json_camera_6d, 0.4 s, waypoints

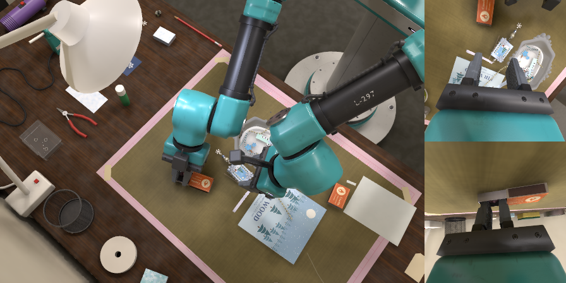R -73 82 908, -18 77 61, 94 32 -13, 16. L 88 72 828, -47 15 87, 35 -88 34, 47. Camera 899, 0 -36 -93
{"right": {"position": [-0.073, 0.082, 0.908], "rotation": [0.298, -0.549, 0.781, 0.937, 0.323, -0.130], "gripper": 0.016}, "left": {"position": [0.088, 0.072, 0.828], "rotation": [-0.814, -0.459, -0.357, 0.345, -0.875, 0.338], "gripper": 0.047}}

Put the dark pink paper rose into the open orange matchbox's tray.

{"right": {"position": [-0.073, 0.082, 0.907], "rotation": [0.297, -0.549, 0.781, 0.937, 0.323, -0.130], "gripper": 0.019}, "left": {"position": [0.088, 0.072, 0.828], "rotation": [-0.809, -0.463, -0.362, 0.344, -0.872, 0.347], "gripper": 0.047}}
